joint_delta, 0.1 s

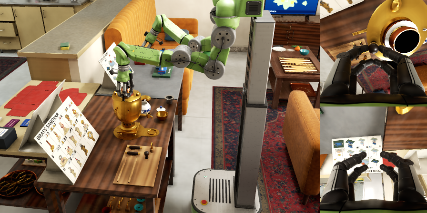R joints 29 -1 65 54 160 108 33, 630 -421 329, 52 -2 -85, 4 100 0, 30, tips 18 -23 147, 18 23 146, -18 23 147, -18 -23 146. L joints -2 11 84 5 42 -123 118, 608 177 290, -1 1 -100, -29 -96 0, 19, tips 18 17 147, 18 -18 146, -18 -7 143, -18 6 143. Torso joints 822. Base. Camera 162 1730 1111, 14 -86 -49, -99 -15 -2

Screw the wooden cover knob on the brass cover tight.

R500500500500500500500501t500500500i500500500m500500500r500500500 L508499470551513478235486t500488496i500515494m500503498r500497498 B500500500
